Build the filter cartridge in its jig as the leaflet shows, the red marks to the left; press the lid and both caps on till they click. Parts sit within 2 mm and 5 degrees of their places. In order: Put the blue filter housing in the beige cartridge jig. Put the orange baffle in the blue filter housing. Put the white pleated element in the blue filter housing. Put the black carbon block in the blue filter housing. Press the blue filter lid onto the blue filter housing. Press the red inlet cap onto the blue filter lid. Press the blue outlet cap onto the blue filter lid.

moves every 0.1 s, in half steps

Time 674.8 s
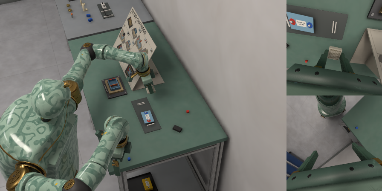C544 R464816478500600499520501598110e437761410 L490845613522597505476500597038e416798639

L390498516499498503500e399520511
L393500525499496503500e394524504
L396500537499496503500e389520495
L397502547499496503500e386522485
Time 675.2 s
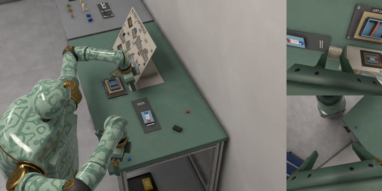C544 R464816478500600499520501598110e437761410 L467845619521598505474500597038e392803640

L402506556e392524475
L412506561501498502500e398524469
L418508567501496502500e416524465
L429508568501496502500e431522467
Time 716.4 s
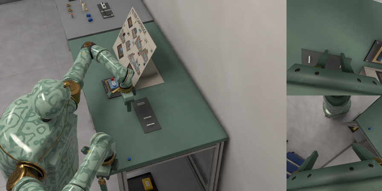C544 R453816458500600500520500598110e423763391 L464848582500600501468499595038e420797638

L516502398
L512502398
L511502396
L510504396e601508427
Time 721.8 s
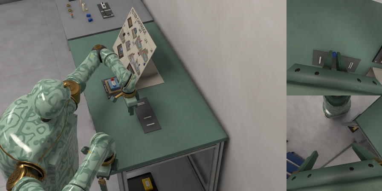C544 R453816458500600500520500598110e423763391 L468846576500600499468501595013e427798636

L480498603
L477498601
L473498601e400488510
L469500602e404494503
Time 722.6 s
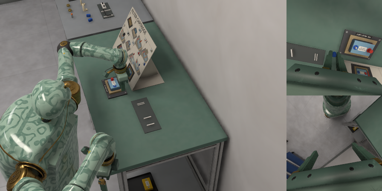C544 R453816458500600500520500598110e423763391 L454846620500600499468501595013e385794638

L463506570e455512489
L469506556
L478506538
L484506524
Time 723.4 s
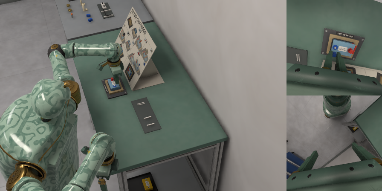C544 R453816458500600500520500598110e423763391 L446849634500600500468500595013e375797636

hold
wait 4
L493502498
L486504496
L484506497
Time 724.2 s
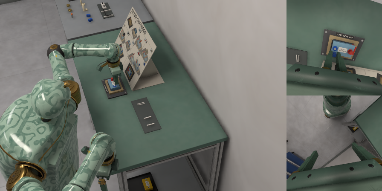C544 R453816458500600500520500598110e423763391 L445850633500600500468500595013e373797635

L486508496
L491510497
L496510499
L498508501
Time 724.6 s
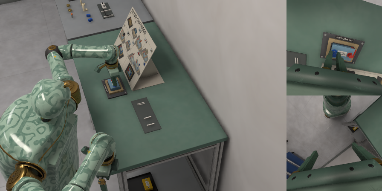C544 R453816458500600500520500598110e423763391 L443852633500600500468500595013e371797634

L498506501
L498506501e500510500
L500508500
L500510500
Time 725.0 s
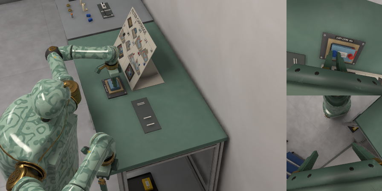C544 R453816458500600500520500598110e423763391 L443853633500600500468500595013e371799634

L498510501
L498506501
L498508501
L498510501501500502500
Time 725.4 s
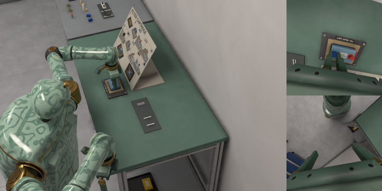C544 R453816458500600500520500598110e423763391 L443855633501600500468500595013e371799634

L498508501
L498502501
L498498501
L497494499
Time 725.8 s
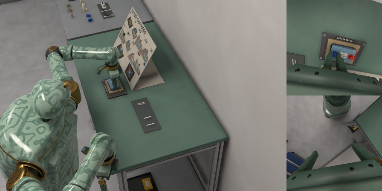C544 R453816458500600500520500598110e423763391 L443855633500600500468500595013e372799634

L497492499
hold
L498496501
hold
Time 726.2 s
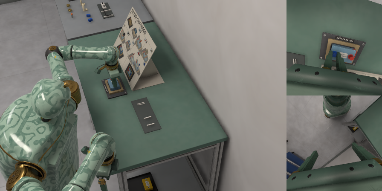C544 R453816458500600500520500598110e423763391 L443854633500600500468500595013e371798634

hold
hold
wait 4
L500502500
L500506500
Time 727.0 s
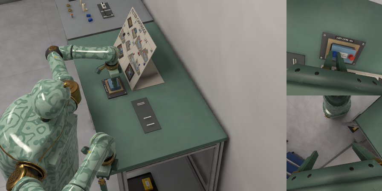C544 R453816458500600500520500598110e423763391 L443854633500600500468500595013e372798635

hold
L498502501500500500511
hold
hold
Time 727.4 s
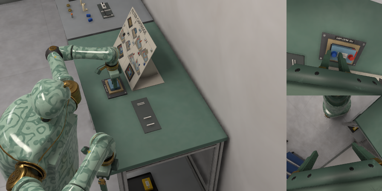C544 R453816458500600500520500598110e423763391 L443855633500600500468500595024e372799635

hold
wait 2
L499490498
L499478496e496498499
L493466492e495492497
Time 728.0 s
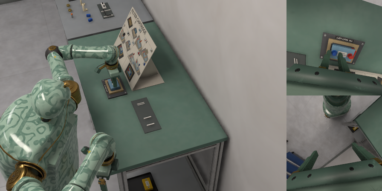C544 R453816458500600500520500598110e423763391 L443851632500600500468500595024e371798634

L486456483e490480495
L478452471e481474491
L471452461500500500520
L467456456
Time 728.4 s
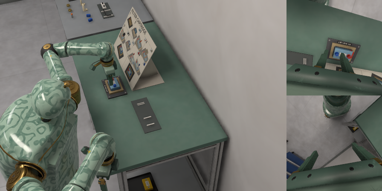C544 R453816458500600500520500598110e423763391 L438841626500600501468499595044e367793632

L466460452
L467468454e472480484
L471478461
L478488471
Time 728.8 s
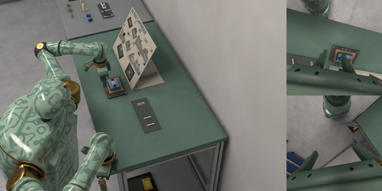C544 R453816458500600500520500598110e423763391 L431835616500600501468499595044e361788629

L486494481
L493498490
hold
hold
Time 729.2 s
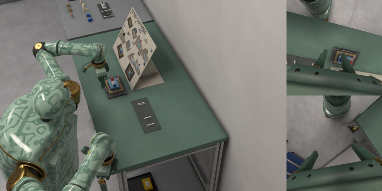C544 R453816458500600500520500598110e423763391 L430834615500600501468499595044e360786627

hold
hold
hold
hold
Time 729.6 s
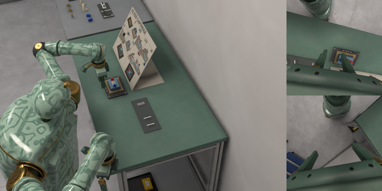C544 R453816458500600500520500598110e423763391 L430835615500600501468499595044e360786627

hold
hold
hold
hold
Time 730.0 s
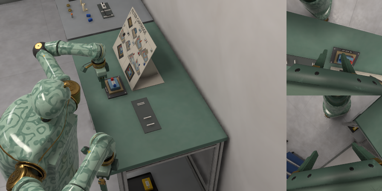C544 R453816458500600500520500598110e423763391 L430835615500600501468499595044e360786627

done
